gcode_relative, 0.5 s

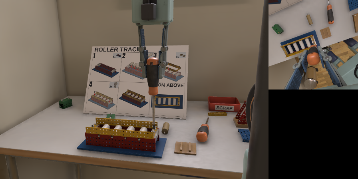R 395 97 232, -1 1 -100, -52 -86 0, 31. Base. Camera -208 274 347, 95 -19 -26, -21 -98 -3

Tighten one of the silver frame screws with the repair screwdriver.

G91 G1 X-0.3 Y2.2 Z0.1 A0.2 B-0.5 C62.3 S21.6
